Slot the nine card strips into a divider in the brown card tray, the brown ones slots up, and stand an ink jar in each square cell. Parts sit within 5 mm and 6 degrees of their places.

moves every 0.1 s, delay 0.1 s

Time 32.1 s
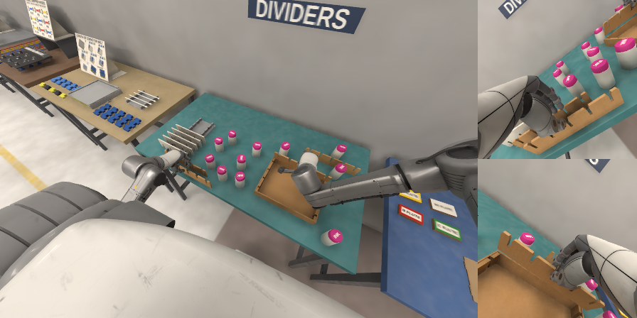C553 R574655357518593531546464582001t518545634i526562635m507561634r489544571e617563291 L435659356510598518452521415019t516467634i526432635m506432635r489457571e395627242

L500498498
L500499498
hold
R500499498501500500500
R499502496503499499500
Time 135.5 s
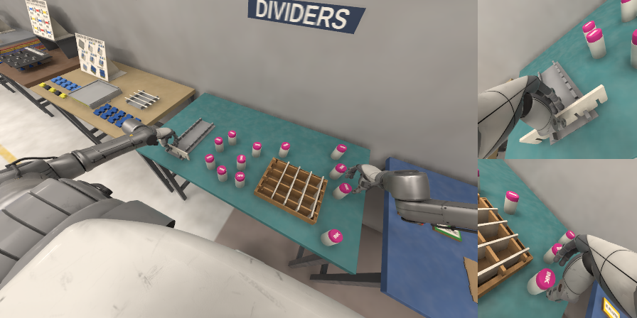C554 R621652332500600500517500599055t513515634i526586635m507586635r489544571e650544247 L408667396500600500451500413013t516465634i526435636m507434636r489457571e368589295

L500500499t501496500i500507500m500506500
L500500499t501496500i500507499m500505500
Lt501496500m500506500
L501501498t500497499m500501499
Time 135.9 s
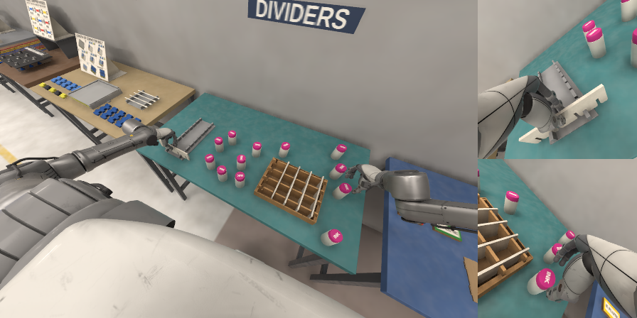C554 R621652332500600500517500599055t513515634i526586635m507586635r489544571e650544247 L408667396500600500451500413003t517461635i526442636m507441636r489457571e369589295

Lt501491497i499505498m500503498r500499499
L500499499t501486495i498507498m499504497r500500497
L500495499t502485494i498508497m499506497r500500497
L500485499t501485495i498509497r500500497
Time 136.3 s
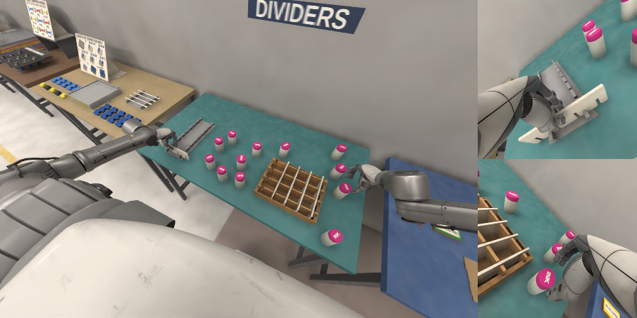C554 R621652332500600500517500599055t513515634i526586635m507586635r489544571e650544247 L408667396500600500451500413002t517460634i526442636m507442635r489456569e369589295

L501475498t501486495r500500497
L503468497t501485495r500500497
L508466495t501485495r500500497
L520464492500504500500t501485495r500499497
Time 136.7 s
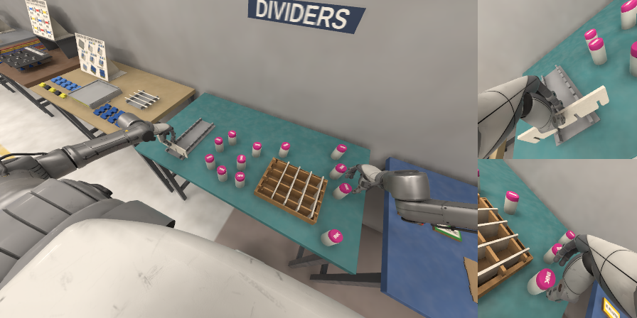C554 R621652332500600500517500599055t513515634i526586635m507586635r489544571e650544247 L409657395500600500451500413001t517460634i526443636m507442635r489457565e366584294

L532465489500508500500t501485495r500499497
L541467486500513499500t501485495r500499497
L544471484500516499500t501485495r500499498
L541476485500515500500t501485495
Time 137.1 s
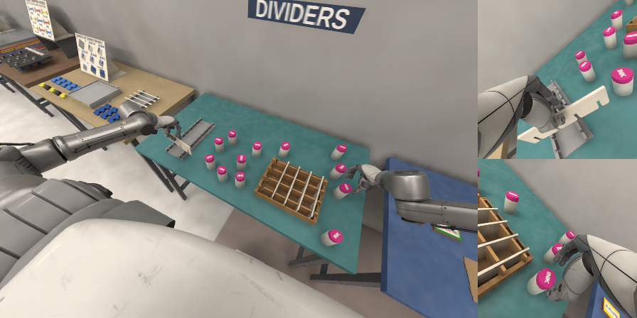C554 R621652332500600500517500599055t513515634i526586635m507586635r489544571e650544247 L420645392500600501442500419001t517460634i526443636m507442635r489455562e364576296

L538483486500514500500t501485495r499498499
L539491486499515499500t501485495
L544497485499517499500t501485495
L549500483500518500500t501485495m500505498
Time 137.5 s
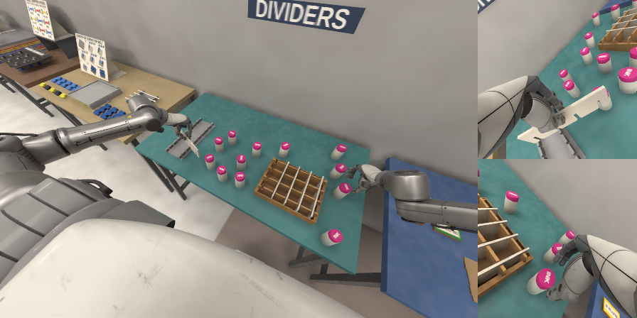C553 R621652332500600500517500599055t513515634i526586635m507586635r489544571e650544247 L436638386500600501426500433001t517460634i526443636m507442635r489453560e365573301

L552501482500519500500t501485495
L553501481500519499500t501485495
L552500481500520499500t501485495
L552500481500520499500t501485495
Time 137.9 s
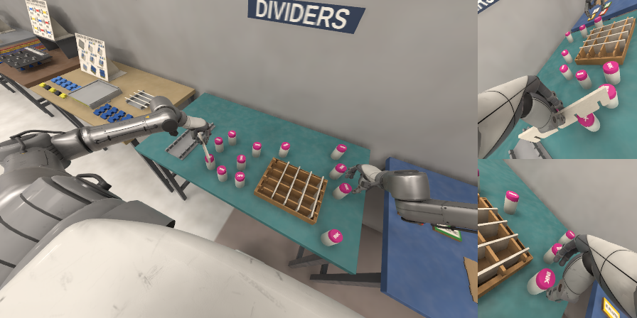C554 R621652332500600500517500599055t513515634i526586635m507586635r489544571e650544247 L457639380500600501411500455001t517460634i526443636m507442635r488453560e371579309

L552500482500519499500t501485495
L552500482500519500500t501485495m499506497
L552501481500519500500t501485495
L552501481499519499500t501485495e539520526
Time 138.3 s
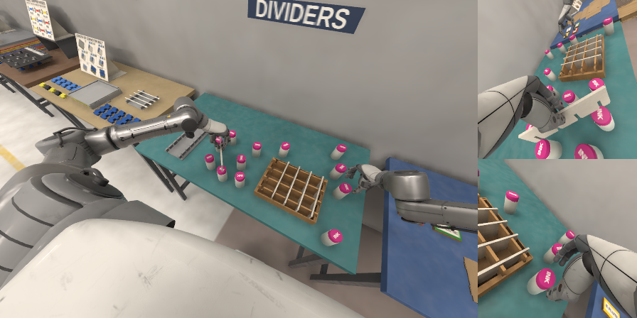C554 R621652332500600500517500599055t513515634i526586635m507586635r489544571e650544247 L482640372500600501401500485001t517460634i526443636m507442635r488453560e382586319

L552501481499519499500t501485495i497509496e542519526
L552500482500520500500t501485495e545516526
L551500482501519500500t501485495
L551500482500519499500t501485495i498509497
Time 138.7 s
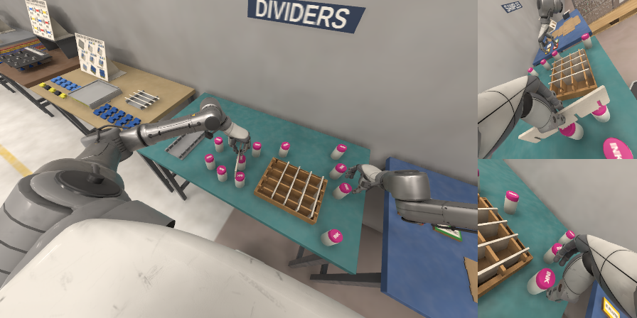C554 R621652331500600500517500599055t513515634i526586635m507586635r489544571e650544247 L501640365500600500400500510001t517460634i526443636m507442635r488453560e399593330

L549501483500518499500t501485495
L543503485500516500500t501485495
L537505486500514500500t501485495
L536509486500512499500t501485495
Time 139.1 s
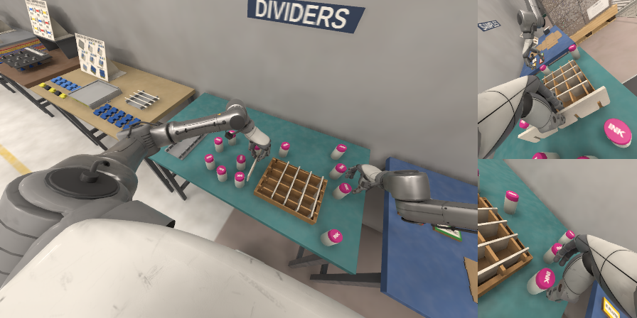C554 R621652331500600500517500599055t513515634i526586635m507586635r489544571e650544247 L523642358500600500407500538001t517460634i526443636m507442635r488453560e417596339

L538512486500511499500t501485495
L532511488t501485495
L522507492t501485495
L510503495t501485495
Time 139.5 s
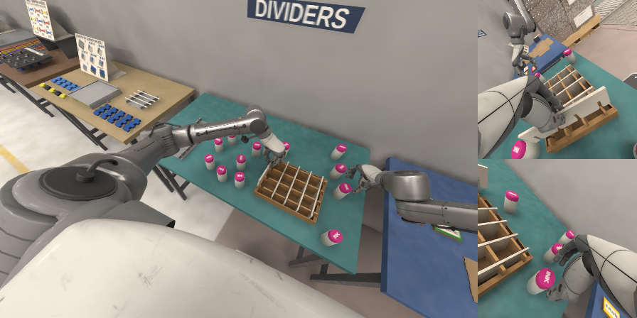C554 R621652331500600500517500599055t513515634i526586635m507586635r489544571e649544247 L537647353500600500413500549001t517460634i526443636m507442635r488453560e433599342

L503500498t501485495
L499499499t501485495
Lt501485495
Lt501485495
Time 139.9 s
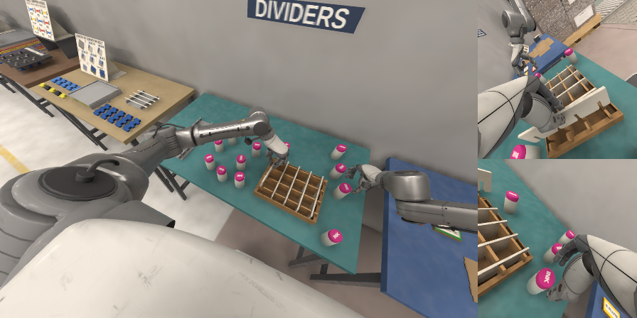C554 R621652331500600500517500599055t513515634i526586635m507586635r489544571e650544247 L540647353500600500413500549001t517460634i526443636m507442635r488453560e436600341

Lt501485495
Lt501485495
Lt501485495m500505498
L498500499t501485495
L497500500t501485495
Lt500485495
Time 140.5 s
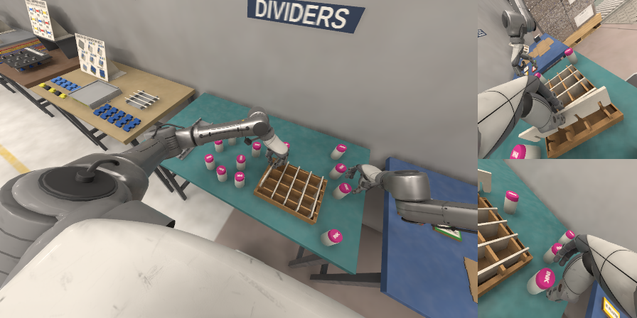C554 R621652331500600500517500599055t513515634i526586635m507586635r489544571e650544247 L539648353500600500413500548001t517460634i526443636m507441635r488453560e435601341

Lt500485495
Lt500485495
Lt500485495
R498501499 L498500499500500499500t500485495
R497506499500499499500 L497503499498498498500t500485495
R497511499 L496505499497496496500t500485495
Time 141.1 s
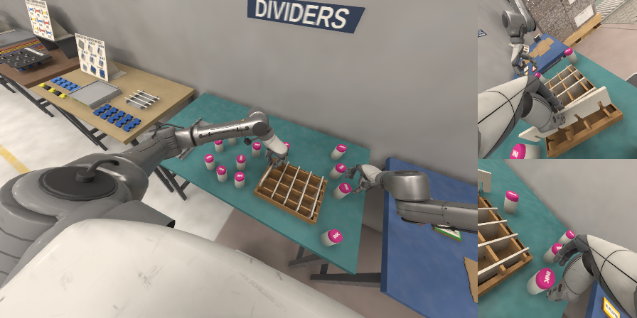C554 R621652331500600500517500599055t513515634i526586635m507586635r489544571e650544247 L539648353501600500413501548001t517460634i526443636m507441635r488453560e435601341

R497514499 L496506499497496496500t500485495
R498513500 L496507499498497497500t500485495
R499512499 L498506499499498498500t500485495
R499509499 L499506499t501485495
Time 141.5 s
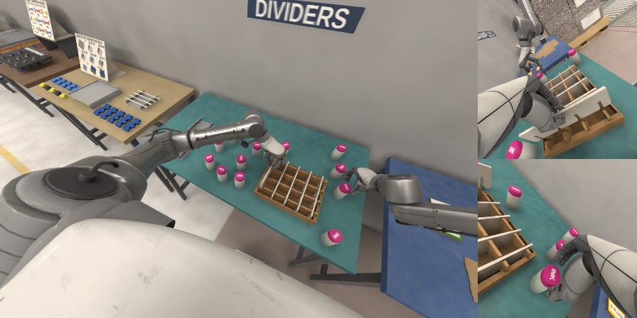C554 R620657331501600500516500599055t513515634i526586635m507586635r489544571e649549248 L538650353505600497411506544001t517460634i526443636m507441635r488453560e432604339

R499506499 L500506499t501485495
L499508499t501485495
L499509499t501485495
L498512499t501485495
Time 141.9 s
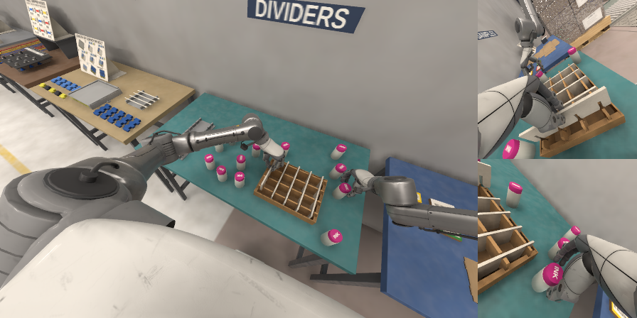C554 R620661331501600500516500599055t513515634i526586635m507586635r489544571e649552248 L538654353506600496410508543001t517460634i526443636m507441635r488453560e432605337

L498517499t501485495i497510496
L499521499t501485495
L500521499t501485495
L499519499t501485495i497509496
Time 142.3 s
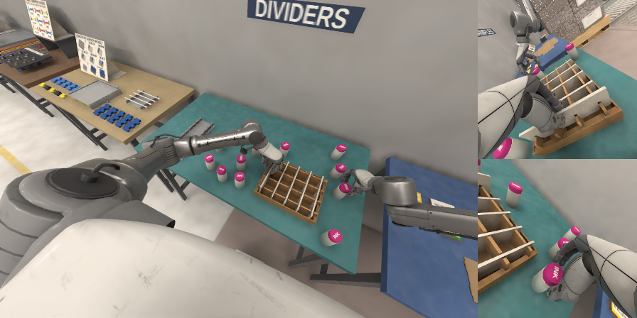C554 R620660331501600500516500599055t513515634i526586635m507586635r489544571e649552248 L538661353506600496410508543001t517460634i526443636m507441635r488453560e433608336

L498514500t501485495
L499508499t501485495
L499504499t501485495
L499502499t500485495
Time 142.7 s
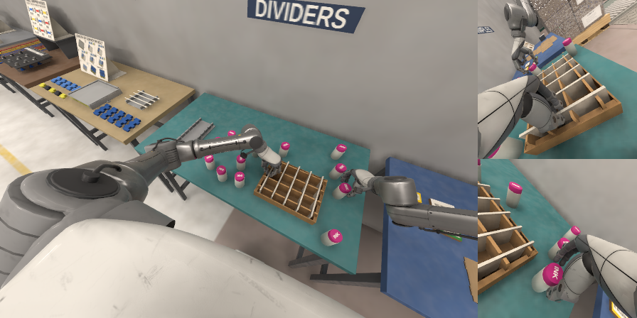C554 R620660331501600500516500599055t513515634i526586635m507586635r489544571e649552248 L538667353506600496410508543001t517460634i526443636m507441635r488453560e434610334

Lt500485495
Lt500485495
Lt500485495
Lt500485495
Lt500485495
Lt500485495i498509497
R497499500 Lt500485495
Lt500485495
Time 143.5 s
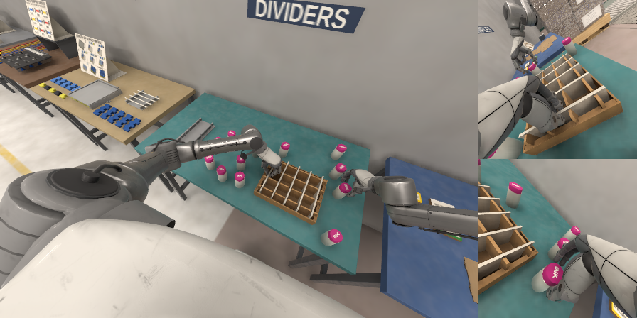C554 R620660331501600500516500599055t513515634i526586635m507586635r489544571e649552248 L538668353506600496410508543001t517460634i526443636m507441635r488453560e434610334

Lt500485495m499506497
Lt500485495
Lt500485495
Rt501504500i500499500m500499500 Lt500488496i498507497m500505498
Rt501507500i500495500m500495500 L499501499t500495499i499503499m500502499
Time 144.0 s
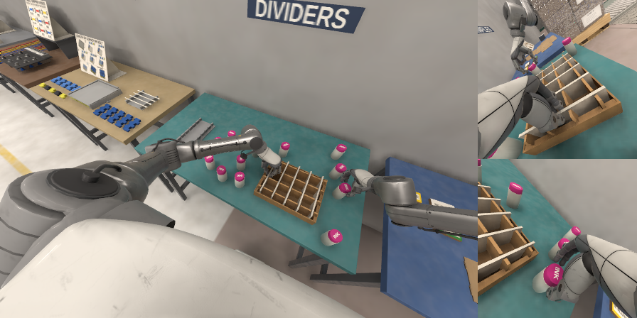C554 R620660332501600500516500599055t513515634i526586635m507586635r489544571e649552248 L538668353506600496410508543001t517460634i526443636m506441635r488453560e434610334

R499500499t502510500i500492500m500492500 Lt500501500i500499500m500499500
Rt502511500i500490500m500490500
Rt500499500i500489500m500489500 L499500499t500501500i500499500m500499500
R499500500t500503499i500499500m500499500 Li500499500m500499500
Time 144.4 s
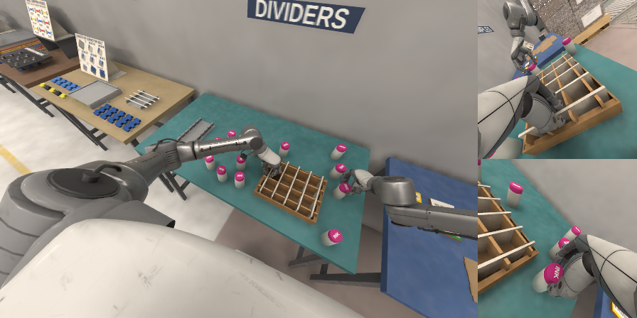C554 R620661332501600500516500599041t514522635i526579635m507580635r489544571e649552248 L538668353506600496410507543004t517461635i526442636m507440636r488453560e434610334

Rt501513497i499498499m499498498r500500498 L499498500t500502500i500497500m500497500
R499492499t503525494i499497498m499497497r500500497e499493504 L499497500t499506500i500493500m500494500r500501503
R499481499t502524494i499493498m500493497r500500497e500484503 L499496499i500492500m500494500r500501505
R498470499t502521495i499488498m500489497r500500497e501475500 L499488499t500503500r500501506
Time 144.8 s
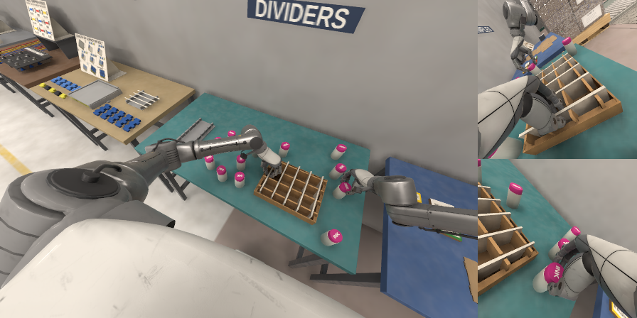C554 R620660331500600500516500599039t514524634i526579635m506580635r489544570e649552248 L538668353506600496410507543010t516464635i526439636m507437635r488453561e434610334

R495466497t501519496m500488497r500500497e500471499 L498478499t500499500r501501506
R489465496500498500500t501519496r500500497 L496470499500499500500r501501505
R481469493500495500500t501520495r500500497 L491470498500498501500i500500499r501502504
R474472491500492500500t501521495i498490498r500501497 L478475496500495501500
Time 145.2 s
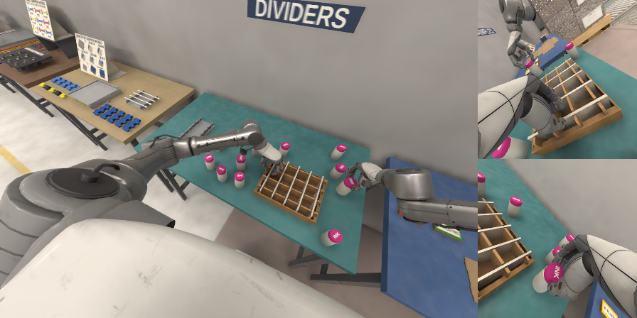C554 R617646330500600501514499599038t514524634i526578635m507579635r489544565e649541247 L537658352506600496410507542017t516466635i526433636m507433636r489455569e432608335

R468476488499491500500t501521495r500501497 L463484492500492502500
R463485487499490500500t501521495r500501497 L451492489501490502500r500500501
R460495486500488500500t501521495 L446495489501489502500
R456502484500486500500t501521495r500501498e496505513 L447498489501489503500
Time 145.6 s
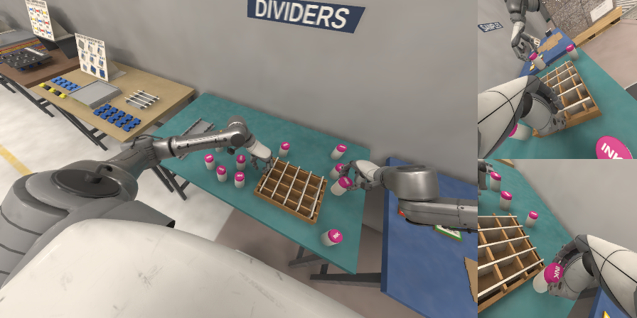C554 R606638326501600500503500600038t514524634i525578635m507579635r489545562e649534246 L524652350504600498406505533016t516465635i526433635m507433636r490457571e417605333

R452504482499485500500t501521495r500502499 L452499490500489503500
R451506482499485501500t501521495 L462500491500491502500
R454506483500486501500t501521495 L472500494500494502500
R465505486500490501500t501521495 L485499496
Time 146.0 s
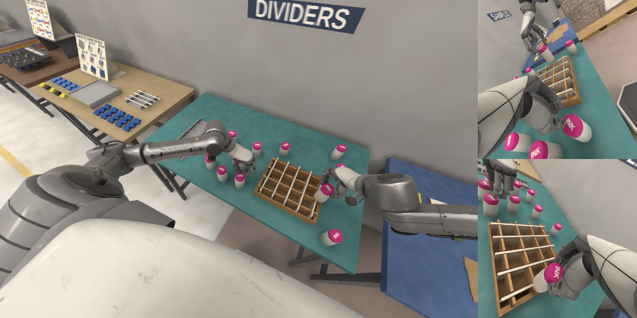C554 R585641319501600500480500598038t514524634i525578635m507579635r489547560e648537251 L504652346501600499402501517016t516465635i526433635m507433636r490456571e399602323

R476504491500495501500t501521495e496506513
R488503494t501521495e495505509
R495501497500499500500t501521495
R499499498t501521495
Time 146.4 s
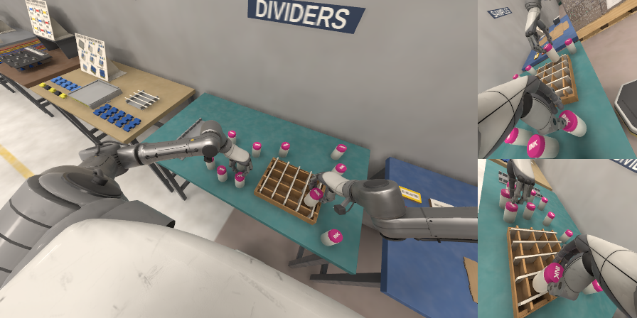C554 R576642316500600500473500596038t514524634i525578635m507579635r489547560e646541256 L502652345500600499401500516016t516465635i526433635m507433636r490456571e395601321

Rt501521495
Rt501521495
Rt500521495
Rt500521495
Rt500521495
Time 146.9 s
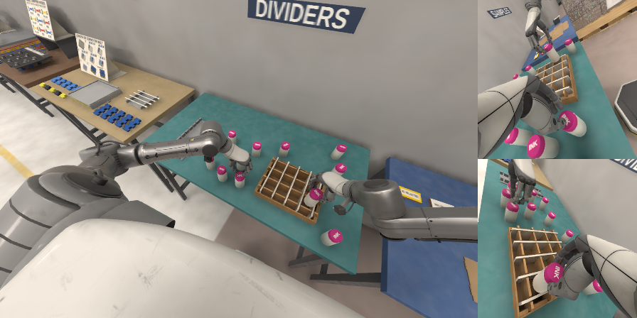C554 R576642315500600500473500596038t514524634i525578635m507579635r489547560e646541256 L502652345500600499401500516016t516465635i526433635m507433636r490456571e395601322

Rt500521495
R501499499t500521495 L501500499
Rt500521495
Rt500521495
Rt500521495
Rt500521495
R499500498t500521495 Lt500503500i500498500m500497500
R498502498500500501500t500521495 L499500498t499506500i500494501m500494500
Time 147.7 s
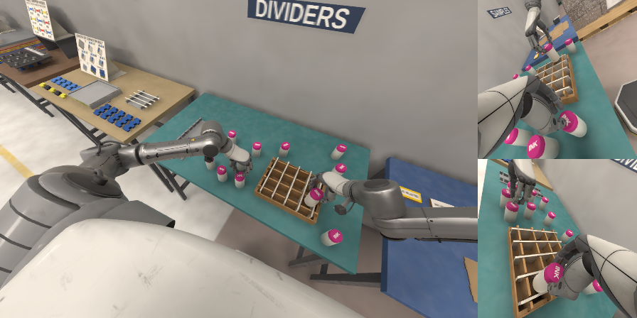C554 R576642315500600500473500596038t514524634i525578635m507579635r489547560e646541256 L502652345500600499401500516016t516465635i526433635m507433636r490456571e396601322

R498503498500500502500t500521495 L499501498t499509500i500491501m500491500
R499503499t500521495 L500501499501500500500t498511500i500489500m500490500
R499504499501500501500t500521495 L500502499t498511500i500489500m500489500
R499508499t500521495 L500503499t498511500i500489500m500489500
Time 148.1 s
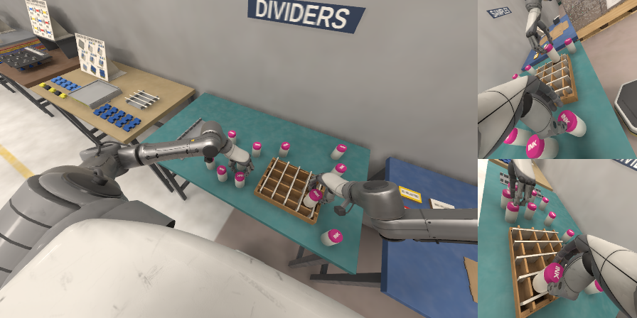C554 R576644315499600500473500596038t514524634i525578635m507579635r489547560e647543255 L502652345500600500401500516034t514474635i526424636m507424635r490456571e396601321

R499514498t499521495m500491498 L500504499i500493500
R500520499t499521495 L500506499
R500524499t499521495 L500509499
R500525499t499521495m500490497e496521505 L500514499
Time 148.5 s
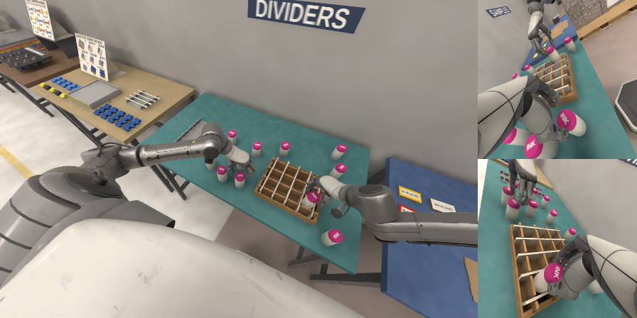C554 R576650315498600500473499596038t514524634i525578635m507579635r489547560e647549255 L502654345500600500401500516055t513485635i526413636m507413636r490456571e396602321

R500522498t499521495e496519504 L500514498
R499515499t499521495 L499510498
R499509499t499521495 L499505499
Rt499521495
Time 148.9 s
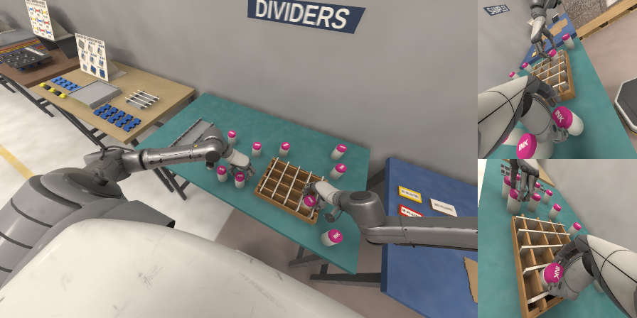C554 R576659315498600500473499596038t514524634i525578635m507579635r489547560e646557256 L502660345500600500401500516056t513485635i526413636m507413636r490456571e397604319

R500500498t499521495 L500500499
Rt499521495
Rt499521495
R500500499t499512498i499494499m500495499 Lt501494500i500504500m500504500
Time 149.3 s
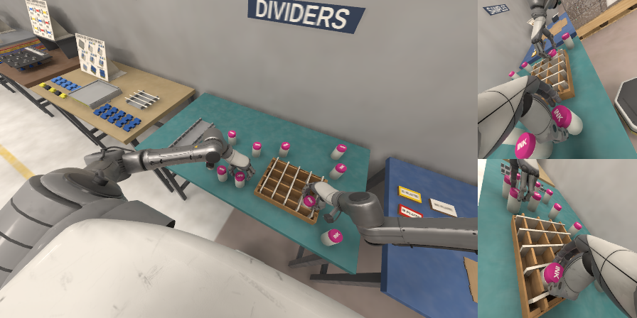C554 R576660315498600501473499596038t514524634i525578635m507579635r489547560e646558256 L502661345500600500401500516056t513485635i526413636m507413636r490456571e397605319

R500501499t500501500i500499500m500499500 L500500499t502490500i500507500m500507500
Rt500499500i500501500m500501500 Lt502488500i500510500m500510500
R500500499 Lt500499500i500511500m500510500
Rt500499500i500501500m500501500 L500500499t500499499i500502499m500501499
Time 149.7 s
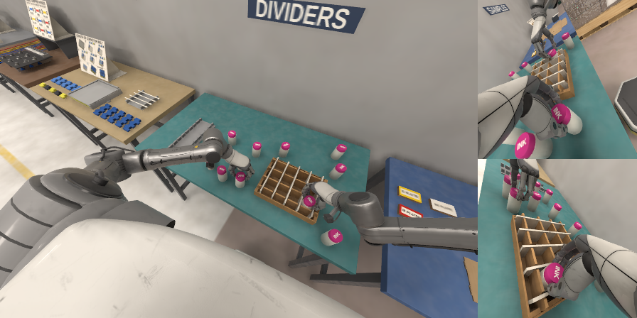C553 R576660315498600501473499596041t514522634i526580636m507580635r489547560e646558256 L502661346500600500401500516041t514477635i526421636m507420636r490456571e397605319

R500499499i500501500m500501500 L500501499t501489498i499502499m500502499r500500499
R500494499t499496500i500505500m500505500 L500496499t502477495i499503499m500503498r500500497
R500484499t499493500i500508500m500507500r500498505 L500486498t503474493i499509498m500508497
R500475499i500505500r500497507 L500476499t502478494i499511498m500510497r500500497
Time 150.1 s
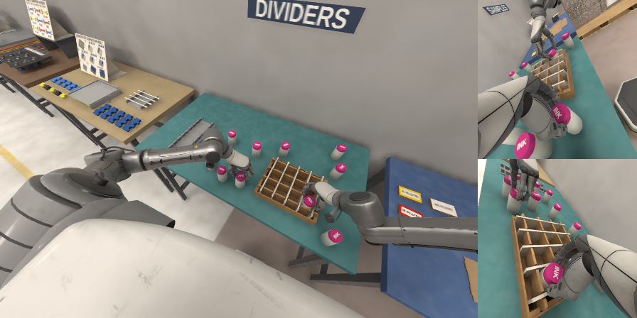C554 R576659315498600501473499596047t513520634i526583636m507583635r489547560e646557256 L502660345500600500401500516039t514475634i526420636m507420635r490456569e397605319

R501469500m500502500r500497507 L501468499t502479494i498513497m500512496r500500497
R507472505r500499506e502471501 L508465496500497500500t501480495r500500497
R518481515 L521465494500493500500t502479495m499512497r500500497
R529491524r500500503 L530469492500490500500t502479495r500500497
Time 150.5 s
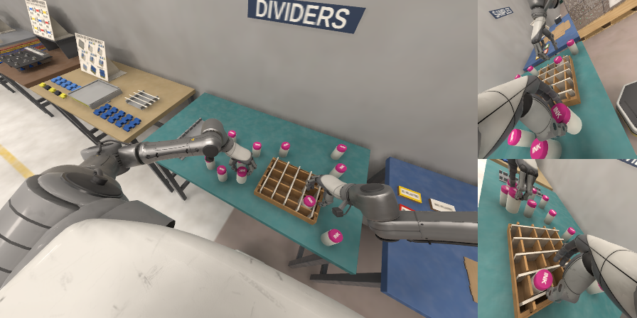C553 R578647317498600501473499596056t513515634i526587636m507587635r489544569e647547255 L504647345500600500401500513038t514475634i526421635m507421635r490456566e396600322

R537498530 L533475492500488500500t502478494r500499497
R540502532500500499500 L535485491500487500500t502478494r500499497e535522503
R540504532 L539494489500486500500t502478495e543529499
R539504532 L542502488500484500500t501478495r499499498
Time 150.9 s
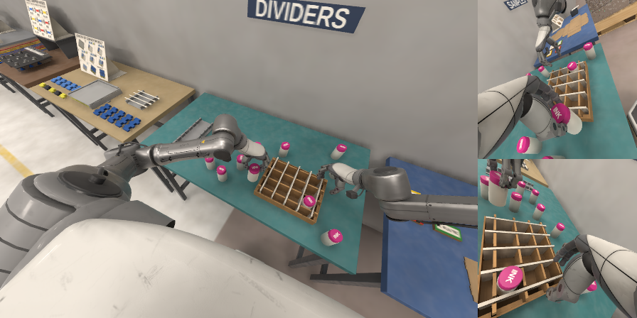C554 R591647328498600500473499596056t513515634i526587636m507587635r489544571e647542254 L516639342500600500400500498038t514475634i526421635m506421635r490456562e407606326

R539504533 L543506488501484500500t501478495
R539504533 L539506489501486500500t501478494r499498499
R539504532500501499500 L528506492501491500500t501478494
R538504531 L516505495501496499500t501478494
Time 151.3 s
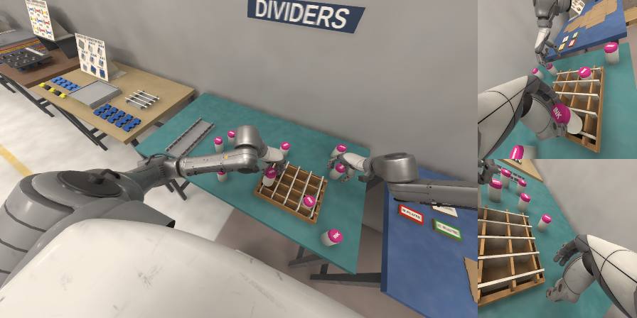C554 R609650344498600500473500596056t513515634i526587636m507587635r489544571e645542258 L535641338500600500403499475038t514476634i526421635m506421635r489454560e426618324

R535503530 L506503497t501478494
R529503526 L501501498t501478494
R521502519501500498500 L499500499500500500500t501478494
R513500511 L499499499t501478494
